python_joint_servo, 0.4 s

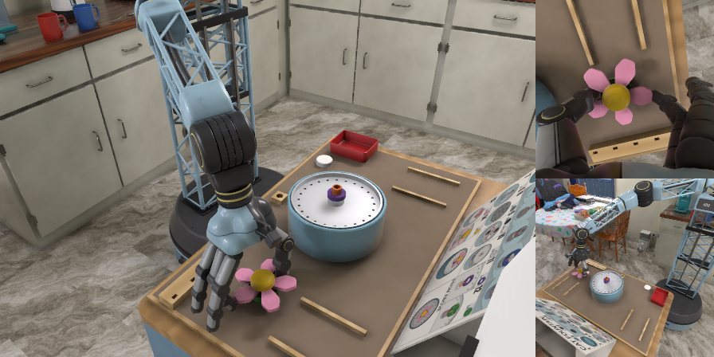R joints 62 102 67 41 103 -54 -101, 770 -598 54, 21 -3 -98, -18 -98 -1, 86, tips 0 -56 176, 30 105 171, 0 54 178, -30 105 171. Torso joints 783. Camera 1179 -950 666, -59 57 -58, 71 70 -4
arm.servo_j([1.075, 1.777, 1.173, 0.724, 1.793, -0.944, -1.759])
arm.gripper.move(0.086)
arm.move_thumb(0.000, -0.056, 0.176)
arm.move_index(0.030, 0.105, 0.171)
arm.move_middle(0.000, 0.054, 0.178)
arm.move_ring(-0.030, 0.105, 0.171)
torso.move(0.783)

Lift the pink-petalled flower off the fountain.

arm.servo_j([1.071, 1.784, 1.173, 0.715, 1.792, -0.939, -1.767])
arm.gripper.move(0.072)
arm.move_thumb(0.000, -0.052, 0.176)
arm.move_middle(0.000, 0.047, 0.178)
